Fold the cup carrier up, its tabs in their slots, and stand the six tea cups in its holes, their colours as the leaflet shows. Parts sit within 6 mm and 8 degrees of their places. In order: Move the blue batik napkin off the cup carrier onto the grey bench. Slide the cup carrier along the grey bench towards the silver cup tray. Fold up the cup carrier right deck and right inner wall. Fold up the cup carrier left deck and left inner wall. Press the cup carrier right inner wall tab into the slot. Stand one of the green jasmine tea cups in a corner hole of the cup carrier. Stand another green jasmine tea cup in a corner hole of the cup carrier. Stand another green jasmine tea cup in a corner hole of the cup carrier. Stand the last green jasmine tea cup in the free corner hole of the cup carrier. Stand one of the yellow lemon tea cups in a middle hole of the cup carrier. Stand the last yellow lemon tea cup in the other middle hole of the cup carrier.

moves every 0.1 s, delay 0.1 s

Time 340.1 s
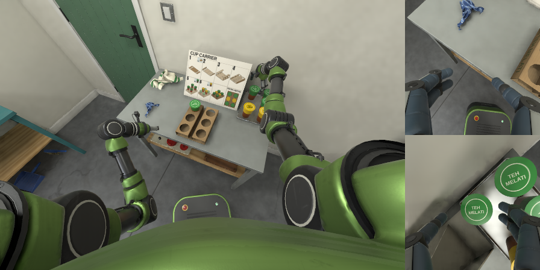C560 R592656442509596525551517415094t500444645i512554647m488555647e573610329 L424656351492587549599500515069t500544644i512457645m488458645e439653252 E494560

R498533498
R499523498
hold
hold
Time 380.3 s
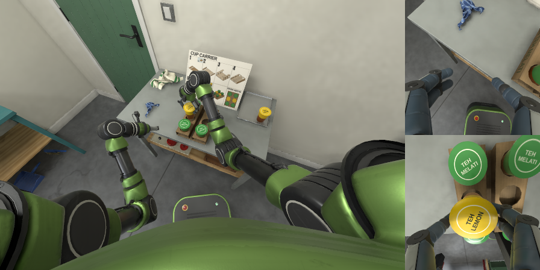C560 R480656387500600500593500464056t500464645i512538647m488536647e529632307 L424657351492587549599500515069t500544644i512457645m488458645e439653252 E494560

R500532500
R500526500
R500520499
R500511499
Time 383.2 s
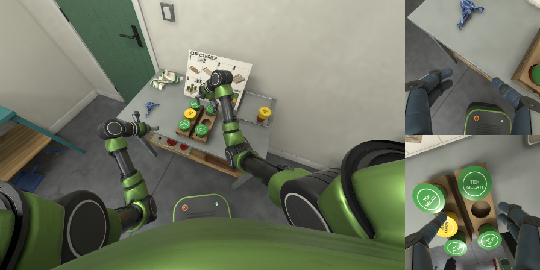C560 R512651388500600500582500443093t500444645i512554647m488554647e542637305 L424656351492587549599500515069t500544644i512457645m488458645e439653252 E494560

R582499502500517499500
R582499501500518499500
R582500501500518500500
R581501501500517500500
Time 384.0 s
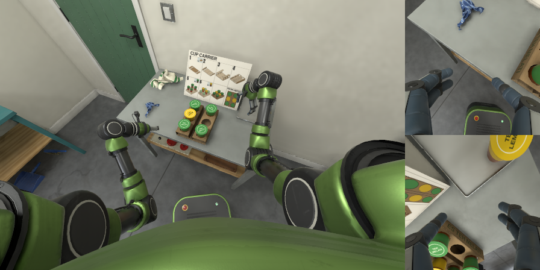C560 R565651390499600499554500416093t500444645i512554647m488554647e561639302 L424656351492587549599500515069t500544644i512457645m488458645e439653252 E494560

R580500501501517499500
R571504500501515499500
R559507500500513500500
R537507499500508500500
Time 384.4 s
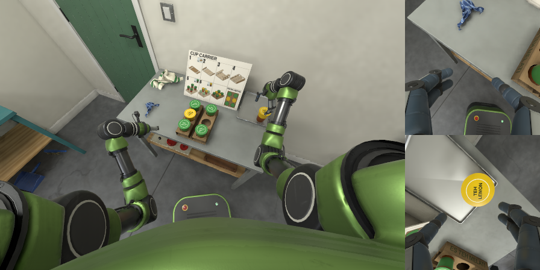C560 R594653391499600500535500406093t500444645i512554647m488554647e573636303 L424656351492587549599500515069t500544644i512457645m488458645e439653252 E494560

hold
hold
hold
hold
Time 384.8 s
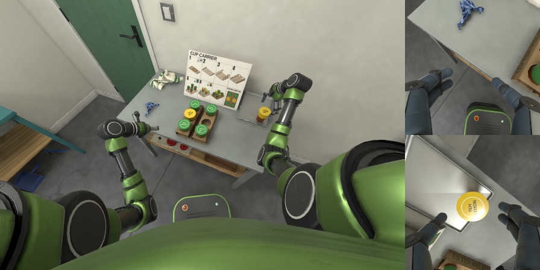C560 R599654391499600500532500405093t500444645i512554647m488554647e574636303 L424656351492587549599500515069t500544644i512457645m488458645e439653252 E494560

hold
R499512499
R499525499
R499534499
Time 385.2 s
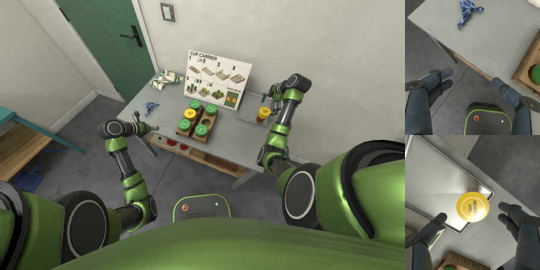C560 R598656391500600500532500405093t500444645i512554647m488554647e574636303 L424656351492587549599500515069t500544644i512457645m488458645e439653252 E494560

R498534498
R498523498
hold
R500503499
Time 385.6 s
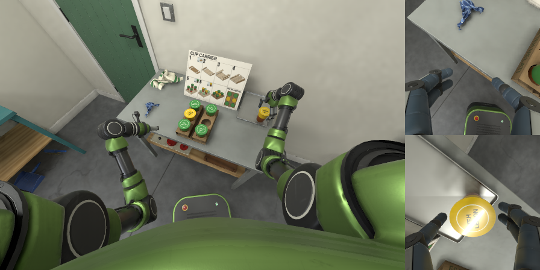C560 R598666391500600500532500405093t500444645i512554647m488554647e572639299 L424656351492587549599500515069t500544644i512457645m488458645e439653252 E494560

R500500499
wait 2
Rt500509500i500493500m500492500
Rt500513500i500489500m500488500
Rt500513500i500489500m500488500
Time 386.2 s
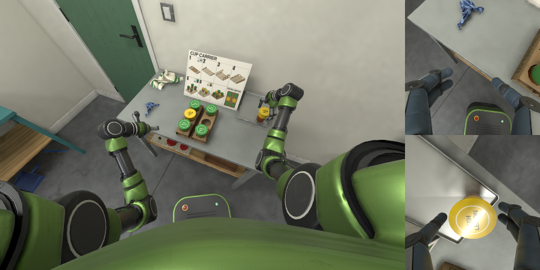C560 R598667391500600500532500405086t500448645i512551647m488551647e572639299 L424656351492587549599500515069t500544644i512457645m488458645e439653252 E494560

Rt500513500i500489500m500488500
Rt500512500i500488500m500488500
Rt500505500i500489500m500495500
Rt500498500i500499500m500500499
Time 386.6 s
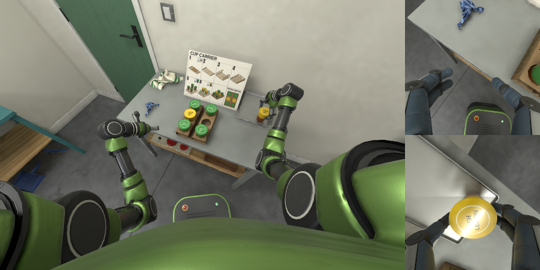C560 R598667391500600500532500405059t500462645i512538647m488538647e572639299 L424656351492587549599500515069t500544644i512457645m488458645e439653252 E494560

Rt500506499i500496499m500495499
Rt500514498i500492499m500490499
Rt500520496i500488498m500487498
R499488499t500518496i500487498
R499468499i500486498m500486498
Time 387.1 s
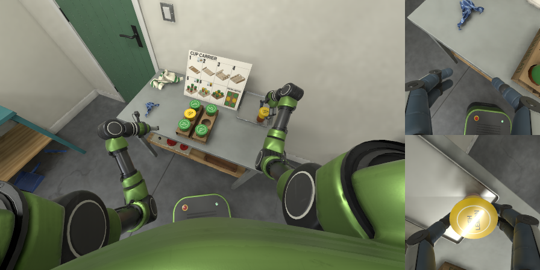C560 R598666391500600500532500405057t500464645i512538647m488538646e572639299 L424656351492587549599500515069t500544644i512457645m488458645e439653252 E494560

R490452496500499500500m500485498
R474447491500496500500
R455459485500493500500
R440476481500490500500
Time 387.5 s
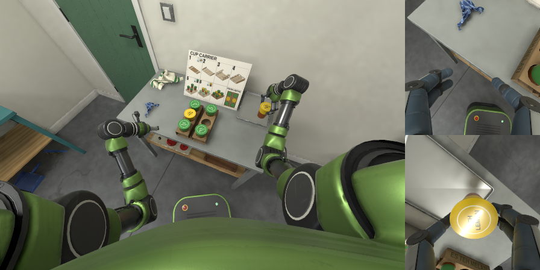C560 R591651389500600500535500406057t500464645i512538647m488538646e571638301 L424656351492587549599500515069t500544644i512457645m488458645e438653252 E494560

R430490479500489500500
R426497481500489500500
R425498484500488500500
R425498487499487500500
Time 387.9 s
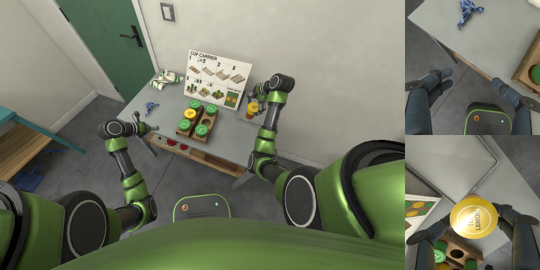C560 R570648383500600501546501411057t500464645i512538647m488538646e564641298 L424656351492587549599500515069t500544644i512457645m488458645e439653252 E494560

R425498490499487500500
R425499492500487501500
R425500493500488501500
R425500493500488501500
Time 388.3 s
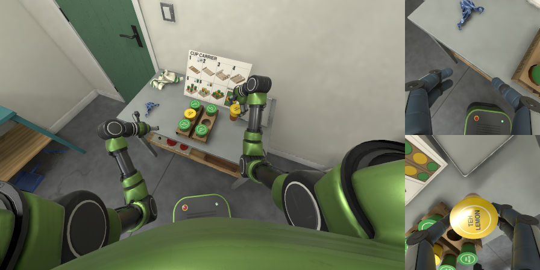C560 R544648380500600500559500419057t500464645i512538647m488538646e555643296 L424656351492587549599500515069t500544644i512457645m488458645e439653252 E494560

R425499493500488501500
R425499493500488501500
R432502493500489500500
R445508494500491500500
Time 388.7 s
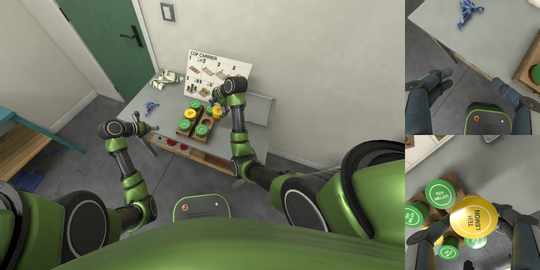C560 R518649378500600500570500429057t500464645i512538647m488538646e546642296 L424656351492587549599500515069t500544644i512457645m488458645e439653252 E494560

R463510495500494501500
R481507497
R493503498
hold
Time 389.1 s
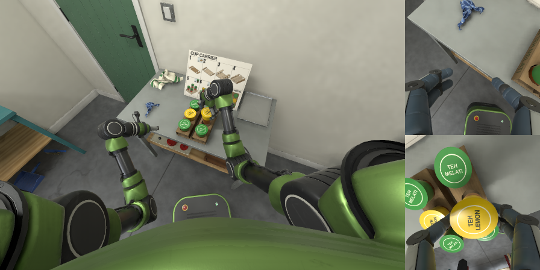C560 R506652377500600500575500434057t500464645i512538647m488538646e540642295 L424657351492587549599500515069t500544644i512457645m488458645e439653252 E494560

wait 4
R501498499
R502498499
hold
hold
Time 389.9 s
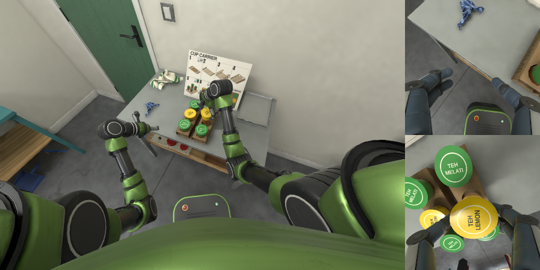C560 R506652377500600500575500434057t500464645i512538647m488538646e540642295 L424657351492587549599500515069t500544644i512457645m488458645e439653252 E494560

hold
R499512500500499499500
R499525501
R498533501499500499500
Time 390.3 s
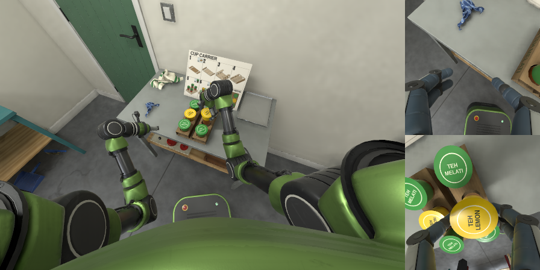C560 R506654377500600500575500434057t500464645i512538647m488538646e541642295 L424656351492587549599500515069t500544644i512457645m488458645e439653252 E494560

R499532500499500499500
R500526500
R500520500
R501512499
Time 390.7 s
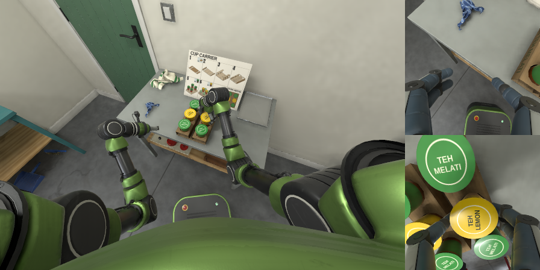C560 R505665377501600498575498434057t500464645i512538647m488538646e541644292 L424657351492587549599500515069t500544644i512457645m488458645e439653252 E494560

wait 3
Rt500508499i500493499m500493499
Rt500501500i500500501m500500501
Rt500499500i500502500m500502500
Rt500498500i500503500m500503500
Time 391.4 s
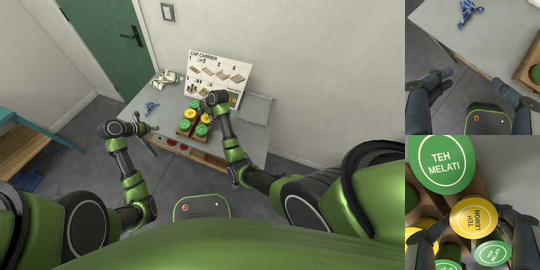C560 R505667378501600499575498434060t500463645i512540647m488539647e542645291 L424657351492587549599500515069t500544644i512457645m488458645e439653253 E494560

Rt500497500i500503500m500503500
Rt500491500i500507500m500507500
Rt500482501i500515500m500515500
Ri500512500m500513500
Rt500491500i500508499
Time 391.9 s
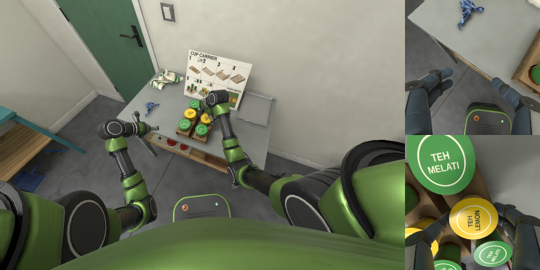C560 R505667377501600499575498434076t500453645i512547647m488546647e542645290 L424657351492587549599500515069t500544644i512457645m488458645e439653252 E494560

hold
R500490499
R500473499
R507458497
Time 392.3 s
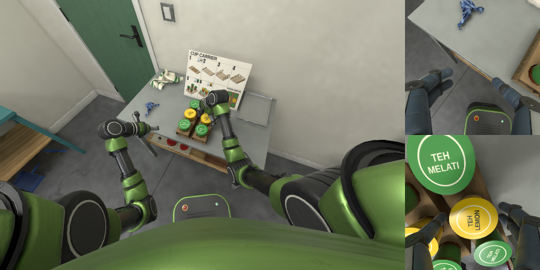C560 R505666377501600499575498434093t500444645i512555647m488555647e541644291 L424657351492587549599500515069t500544644i512457645m488458645e439653252 E494560

R520452494
R537457488
R552468483
R562477480
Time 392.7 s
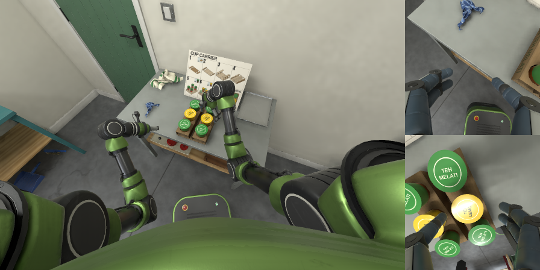C560 R511652376501600499575499434094t500444645i512555646m488555647e542643294 L424657351492587549599500515069t500544644i512457645m488458645e439653252 E494560

R566482478
R564484479
R558486480
R543489485
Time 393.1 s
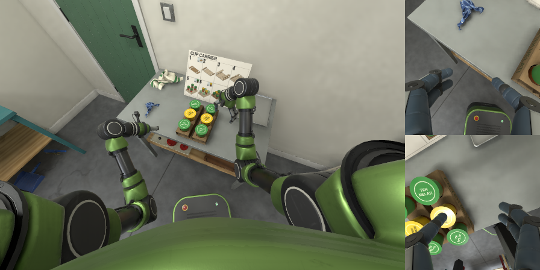C560 R532645369501600499575499434094t500444645i512555646m488555647e550645292 L424656351492587549599500515069t500544644i512457645m488458645e439653252 E494560

R525494491
hold
hold
hold
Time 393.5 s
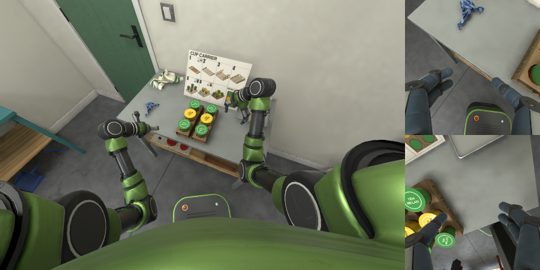C560 R543642366501600499575499434094t500444645i512555646m488555647e554645291 L424656351492587549599500515069t500544644i512457645m488458645e439653253 E494560

hold
hold
hold
hold
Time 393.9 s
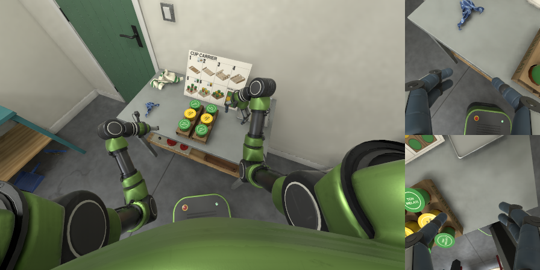C560 R543642366501600499575498434094t500444645i512555646m488555647e554645291 L424656351492587549599500515069t500544644i512457645m488458645e439653253 E494560

hold
hold
R500499499
hold
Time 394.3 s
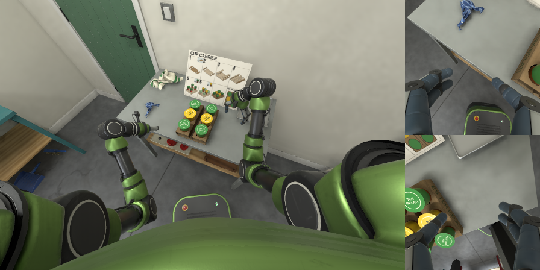C560 R543642366501600499575498434094t500444645i512555646m488555647e554645291 L424656351492587549599500515069t500544644i512457645m488458645e439653253 E494560

done
